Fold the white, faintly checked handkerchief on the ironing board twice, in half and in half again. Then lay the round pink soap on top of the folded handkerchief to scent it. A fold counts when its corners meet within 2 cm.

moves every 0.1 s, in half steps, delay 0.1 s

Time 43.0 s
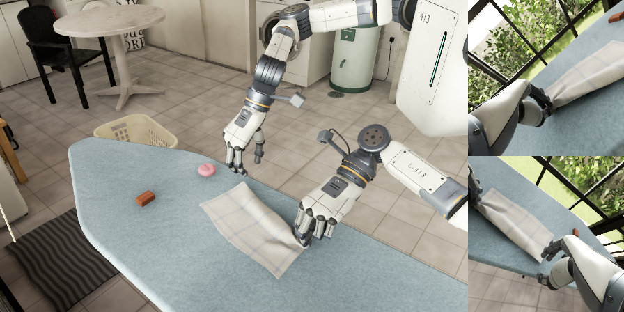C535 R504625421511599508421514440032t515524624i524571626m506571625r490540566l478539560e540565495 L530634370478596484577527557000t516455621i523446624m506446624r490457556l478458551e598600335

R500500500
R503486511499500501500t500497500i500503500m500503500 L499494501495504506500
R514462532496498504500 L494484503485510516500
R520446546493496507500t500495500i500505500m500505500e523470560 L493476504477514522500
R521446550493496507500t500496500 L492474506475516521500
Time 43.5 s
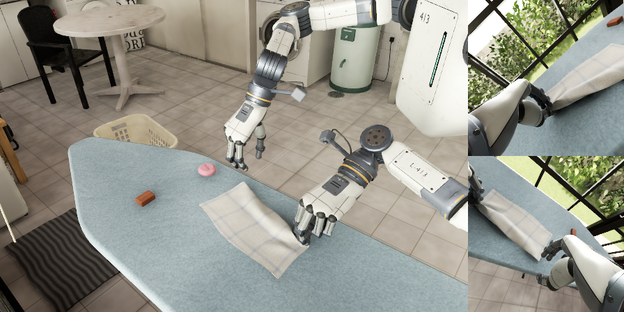C535 R505621424510599507421512440035t515522624i524572626m506572625r490540566l478539560e542564499 L529633370472594479577535553000t516455621i523446624m506446624r490457556l478458551e598600335

R521450547495496506500t500495500i500504500m500504500 L490474507475518518500
R520456546495494506500 L487476507475520515500
R518462545497494506500t500497500i500503500m500503500 L487476507476520511500
R520470543496496504500 L486474506476522505500
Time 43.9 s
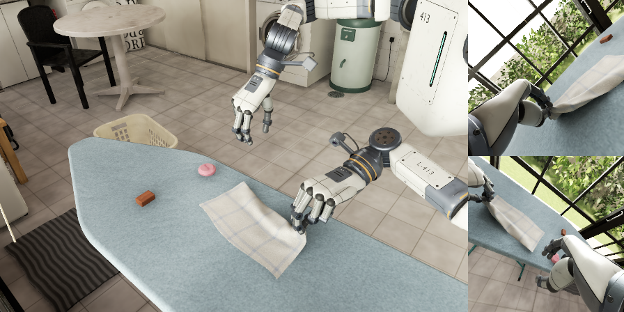C535 R509610434504600502423504437045t515517624i524577626m506577625r490540566l478539560e548558513 L526626371457584467577553534000t516455621i523446624m506446623r490457556l478458551e598599334

R520476543495496506500t500498500i500502500m500502500 L485474508476524502500
R520480543495496506500 L483474509475526501500
R520482543496496504500i500501500m500501500 L483474512474526498500
R518482542496496504500i500501500 L482474513473526497500
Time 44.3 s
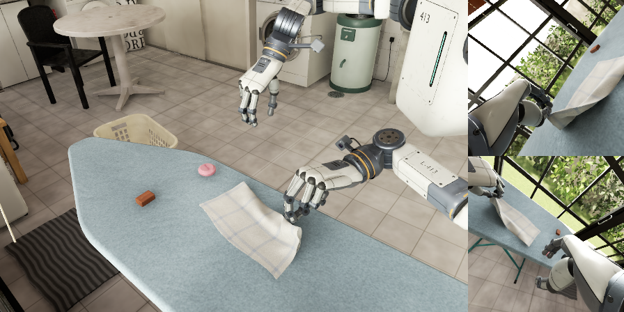C535 R513604444499600499425498434049t515515624i524579626m507579625r490540566l478539560e558556523 L523620372448576460580559509000t516454621i523446624m506447623r490457556l478458551e596595331

R515484536496496504500t500499500i500501500m500501500 L482476513473526497500
R514488532496496504500 L482478513473524497500t499504503i501502501m500501502r500503510l501503509e480476486
R512492525497498503500 L481480515473524497500
R508496515499498501500 L481484515473524497500i500503501
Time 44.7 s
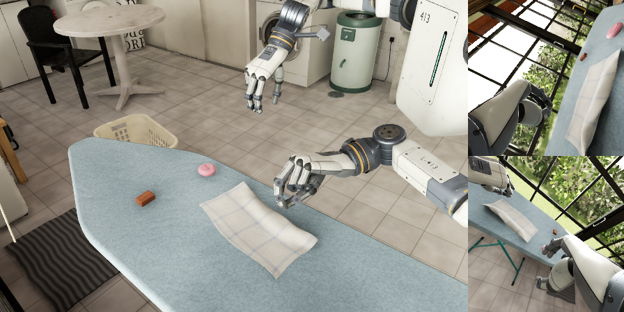C535 R517601452495600495427493432051t515514624i524580626m507580625r490540566l478539560e568554531 L518615375442569455581556481000t516455622i523446625m506447623r490458557l478459552e592591328

R503498508499500501500 L481486515473524494500i500501499m500500501l500500502
L481488515474524492500t500494498i499504498m500503499r500500499l500499499
L488492510484516496500t501488495i498507497m499506497r500500497l501500497
R500500500 Lt501486495i498507498m499507497l501500497
